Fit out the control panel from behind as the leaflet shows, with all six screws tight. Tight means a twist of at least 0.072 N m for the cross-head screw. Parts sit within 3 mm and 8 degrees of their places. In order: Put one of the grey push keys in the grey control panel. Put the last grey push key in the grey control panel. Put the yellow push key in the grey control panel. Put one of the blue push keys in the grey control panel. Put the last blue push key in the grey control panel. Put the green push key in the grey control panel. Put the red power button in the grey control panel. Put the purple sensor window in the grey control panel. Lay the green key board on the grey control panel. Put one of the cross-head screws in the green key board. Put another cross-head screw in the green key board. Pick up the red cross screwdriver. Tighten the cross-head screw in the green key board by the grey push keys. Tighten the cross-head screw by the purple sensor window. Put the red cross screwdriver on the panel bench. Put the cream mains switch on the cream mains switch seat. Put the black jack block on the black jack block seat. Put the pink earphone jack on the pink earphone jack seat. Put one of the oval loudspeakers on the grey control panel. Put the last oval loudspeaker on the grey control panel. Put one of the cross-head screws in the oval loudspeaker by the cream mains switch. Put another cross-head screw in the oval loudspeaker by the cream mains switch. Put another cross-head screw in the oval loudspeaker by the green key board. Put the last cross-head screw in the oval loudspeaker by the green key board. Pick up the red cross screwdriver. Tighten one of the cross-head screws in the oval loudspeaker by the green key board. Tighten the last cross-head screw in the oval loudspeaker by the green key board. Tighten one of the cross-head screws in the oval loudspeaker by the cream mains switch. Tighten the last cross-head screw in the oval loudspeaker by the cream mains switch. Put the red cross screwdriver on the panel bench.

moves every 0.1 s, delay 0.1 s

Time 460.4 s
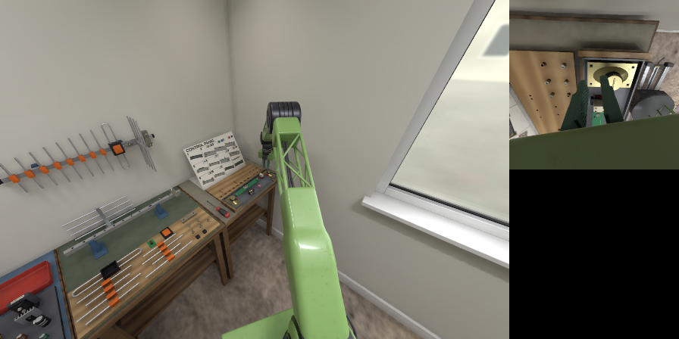C534 R517680512499600500593500464016e523555416

R489508514500493500500
R487513516
R485514517
R486515516
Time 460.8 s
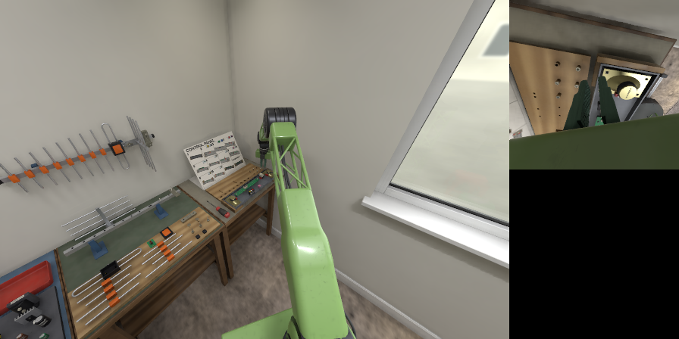C534 R512684519499600499596500472016e520564420

R491514511
R496512505
R499507502
hold
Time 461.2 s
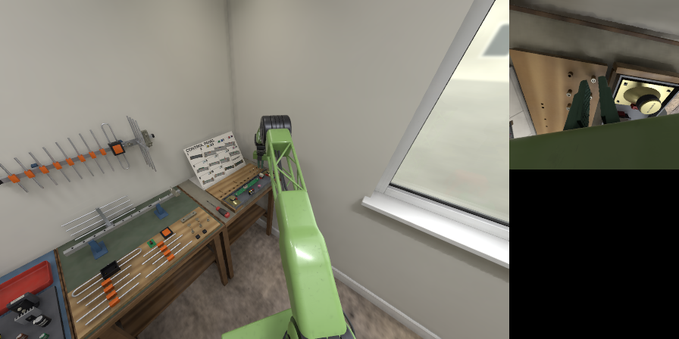C534 R509689523499600499596500472016e518570423

hold
hold
R500501500500499500500
R500503500
